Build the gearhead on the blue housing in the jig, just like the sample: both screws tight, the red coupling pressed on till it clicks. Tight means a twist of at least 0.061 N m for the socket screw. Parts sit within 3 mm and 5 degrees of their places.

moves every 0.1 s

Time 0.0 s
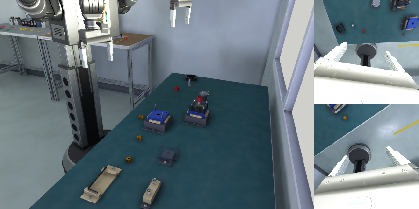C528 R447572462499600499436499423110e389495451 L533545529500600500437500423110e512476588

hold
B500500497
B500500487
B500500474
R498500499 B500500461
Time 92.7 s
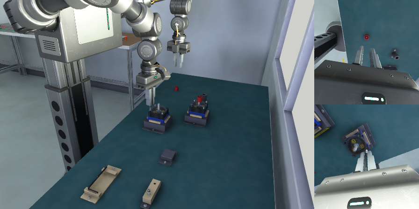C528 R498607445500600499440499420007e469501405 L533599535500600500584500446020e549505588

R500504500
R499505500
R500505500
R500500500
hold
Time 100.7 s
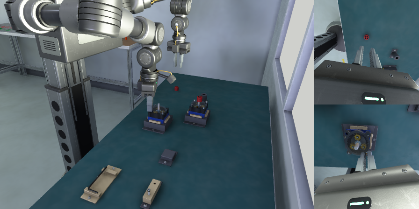C528 R498614444500600499487499401007e469520397 L533599535500600500584500446020e549505588

R499499500500489500505
R499499500500469500500
R500499500500450500500
R500500500500438500500e502489505
R501500500500435500500e503487507
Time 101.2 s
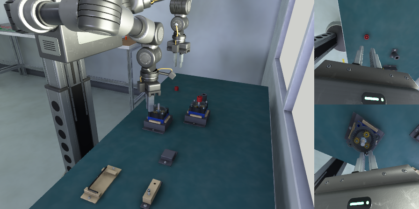C528 R498613444501600499544499410012e469518398 L533599535500600500584500446020e549505588

R501500500500435500500e502487506
R500499500500434500500e502489505
R499499500500434500500e502489506
R500499500500434500500
R500500500500435500500
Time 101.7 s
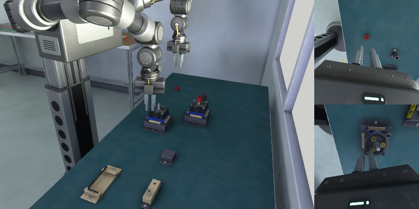C528 R498613444501600500600499498012e470512401 L533599535500600500584500446020e549505588

R500499500500435500500
R500499500500434500500e501488506
R500500500500434500500e502487507
R500500500500434500500e502487507
R500500500500434499500e501488507
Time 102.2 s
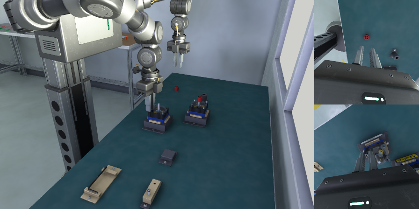C528 R499613445500600501547500588012e471507404 L533598535500600500584500446020e549505588

R500501499500435500500e501489507
R500500500500435500500e501489507
R500499500500435500500e502489507
R499500500500434500500e500497501
R500499500500434500500e499499500
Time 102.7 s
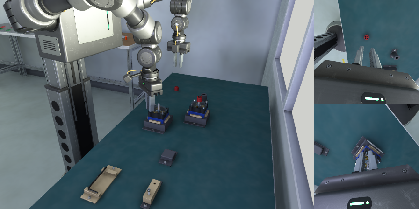C528 R498613445500600500444500583012e471502407 L533599535500600500584500446020e549505588

R499500500500434500500e499500499
R500499500500434500500e499500499
R500500500500434501500
R500501500500434501500e500500500
R500499500500434500500e500500499
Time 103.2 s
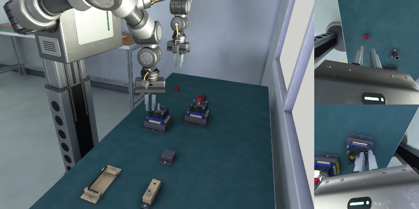C528 R498613445499600500401499488012e471502407 L533599535500600500584500446020e549505588

R500500500500434500500e500498500
R500500500500439500500e501494505
R500500500500459500500
R500499500500481500500
hold
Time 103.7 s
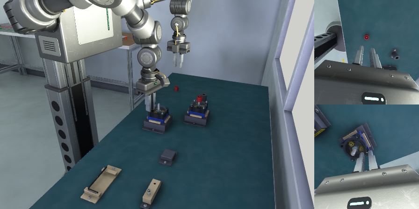C528 R498613445500600499440499420012e471501408 L533599535500600500584500446020e549505588

R500500499
hold
hold
R499500500500504500488
R499500500500511500500
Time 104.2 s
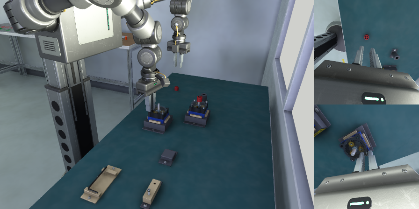C528 R498613444500600499439499421012e471501408 L533599535500600500584500446020e549505588

R500500500500531500500
R500500500500550500500
R500500500500562500500
R500500500500565500500e498509492
R500500500500566500500e498509493
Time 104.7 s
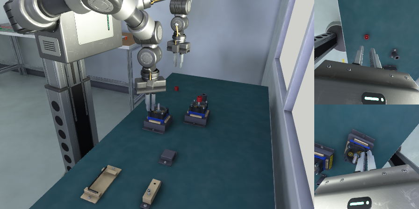C528 R498613445499600500401499486007e471505405 L533599535500600500584500446020e549505588

R500500500500566500500e498510493
R500500500500565500500e498511492
R500500500500565499500e499511493
R500500500500565499500e499511493
R500500500500565500500e499511494
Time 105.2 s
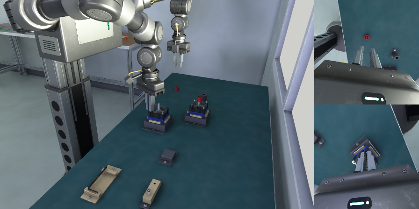C528 R498613445500600501442499582007e470510402 L533599535500600500584500446020e549505588

R500500500500565500500e498511495
R500500500500566500500e498511495
R500500500500565500500e498511495
R500500500500566500500e499510496
R500500500500565500500
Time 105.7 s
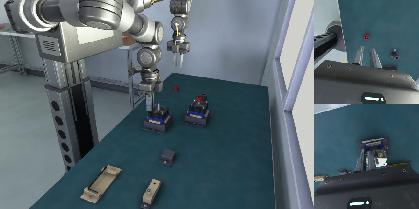C528 R499613445500600501546499589007e469515399 L533599535500600500584500446020e549505588

R500500500500565500500
R500500500500565500500
R500500500500565500500e500500500
R500500500500566500500e501496502
R500500500500565500500e500499500
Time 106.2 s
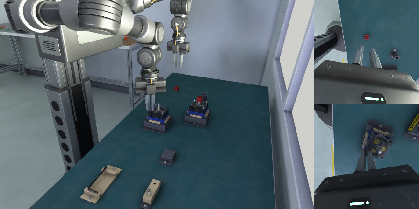C528 R499613444501600500600499500007e469518398 L533599535500600500584500446020e549505588

R500500500500565500500e500502500
R500500500500565500500e500498500
R500500500500565500500
R500500500500565500500e499505497
R500500500500565500500e500500500
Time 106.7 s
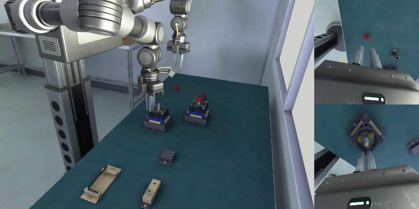C528 R498613444501600499547499411007e469519398 L533599535500600500584500446020e549505588

R500499500500561500500e500495500
R500499500500541500500e500496500
R500499500500519500500
hold
hold
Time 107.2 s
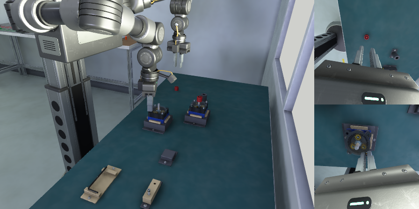C528 R498613444500600499490499401007e469518398 L533599535500600500584500446020e549505588

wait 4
R500498500
hold
hold
R500499500500496500515
R499499500500489500505
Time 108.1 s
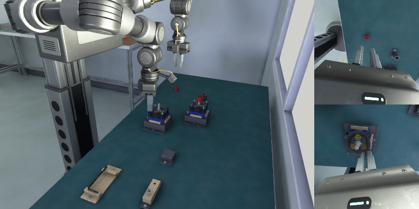C528 R498613444500600499491499400007e469518398 L533599535500600500584500446020e549505588

R499499500500470500500
R500500500500500500500
R499502500500500500489
hold
hold
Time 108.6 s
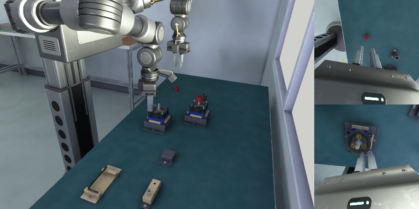C528 R498613444500600499495499400010e469518398 L533599535500600500584500446020e549505588

hold
R500500500500500500505
hold
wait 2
R500499500500499500500
R500499500500482500500
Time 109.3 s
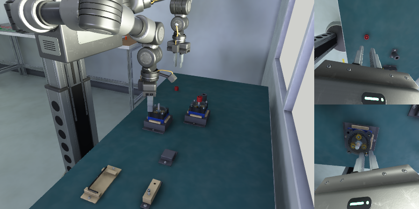C528 R498613444500600499495499400015e469518398 L533599535500600500584500446020e549505588

R500500500500459500500
R500500500500441500500e501490504
R500500500500435500500e502488505
R500499500500435500500e502488505
R499500500500435500500e502489505
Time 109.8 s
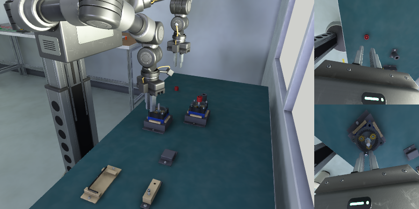C528 R499613444501600499574499432015e470514400 L533598535500600500584500446020e549505588

R499501500500435500500e501490505
R500500500500434500500e501489506
R500500500500434500500e501490506
R500500500500434500500e502489506
R499500500500435500500e502490506
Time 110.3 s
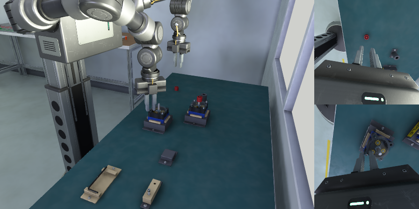C528 R499613445501600500594499535015e470509403 L533599535500600500584500446020e549505588

R500500500500435500500e502489506
R500500500500435500500e501489507
R500500500500435500500e501489507
R500500500500434500500e501489508
R500499500500434500500e501491505
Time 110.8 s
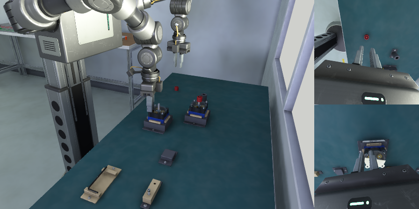C528 R499614445500600501523499597015e471504406 L533599535500600500584500446020e549505588

R499500500500434500500e500498500
R500500500501434500500
R500501500501435500500e500502498
R501500499500435500500e500500500
R500500500500434500500e500499501
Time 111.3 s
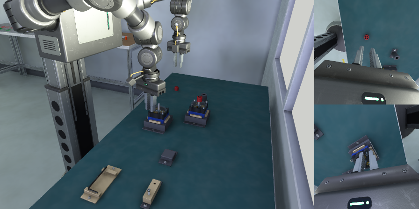C528 R498614445499600501417499556015e471503407 L533599535500600500584500446020e549505588

R500500500500434500500e500502499
R500499500500435500500
R499500500500435500500
R500500500500435500500
R500500500500435500500
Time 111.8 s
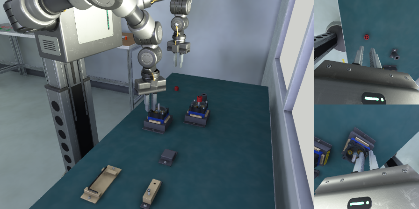C528 R498614445499600500408499462015e472501408 L533599535500600500584500446020e549505588

R500500500500452500500
R499499499500475500500
hold
hold
R500500500
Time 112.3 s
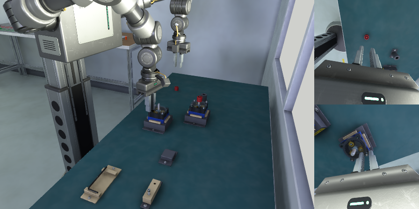C528 R498613444499600499440499420015e472500410 L533599535500600500584500446020e549505588

hold
hold
R500501501
hold
hold
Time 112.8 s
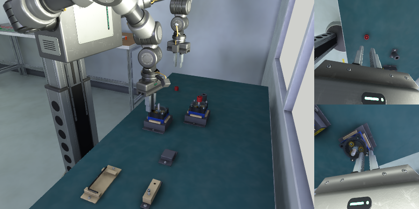C528 R498614445499600499440499420015e472500410 L533599535500600500584500446020e549505588

hold
R500500500500504500485
R500500500500511500500
R500500500500530500500
R500500500500550500500e498506494
R500500500500562500500e498508492
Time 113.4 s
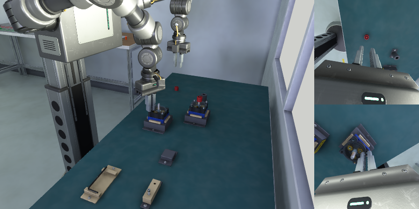C528 R498614445499600499416499446007e472502408 L533599535500600500584500446020e549505588

R500500500500565500500e498509491
R500500500500565500500e498511490
R501499500500565499500e497511491
R501500500500565499500e497511492
R501500500500565500500
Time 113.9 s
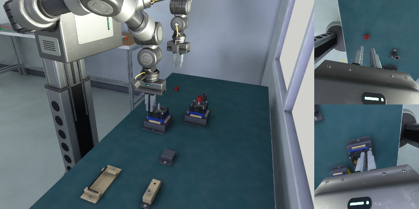C528 R498614445499600501413499549007e471507404 L533599535500600500584500446020e549505588

R501500500500566500500
R501500500500565500500
R501500500500565499500
R501500500499565499500e499509495
R502500500499566500500e500508497
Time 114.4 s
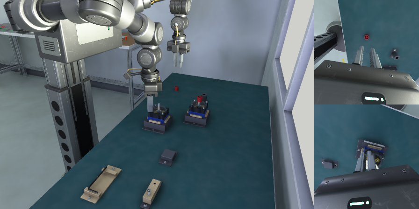C528 R498614445500600501503499600007e470513401 L533599535500600500584500446020e549505588

R502500500500565500500e500508498
R502500500500565500500
R502499500500565499500
R501499499500565499500
R501500499500566499500
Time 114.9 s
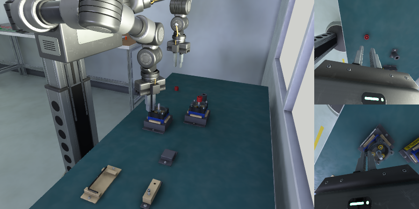C528 R499614445501600501590499543007e469518399 L533599535500600500584500446020e549505588

R501500499500565500500e500506500
R501499500500566500500e502496504
R501499500500565500500e501496502
R501499500499565500500e500502499
R501499499500565500500e500498501
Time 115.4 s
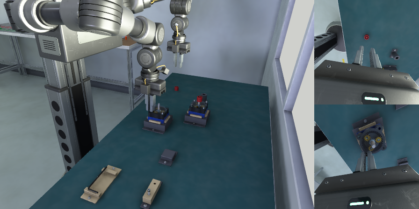C528 R498614444501600499580499440007e469519398 L533599535500600500584500446020e549505588

R500499499500565500500e500497501
R500499499500565500500e500501500
R500500500500562500500e499507497
R500499500500541500500
hold
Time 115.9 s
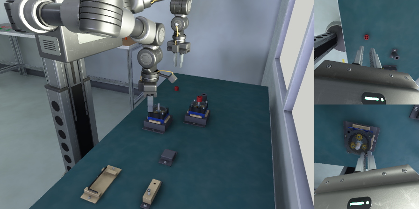C528 R498614444500600499499499400007e469520398 L533599535500600500584500446020e549505588

hold
R500499500500500500500
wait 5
R500498500500500500514
R500498500500500500508
hold
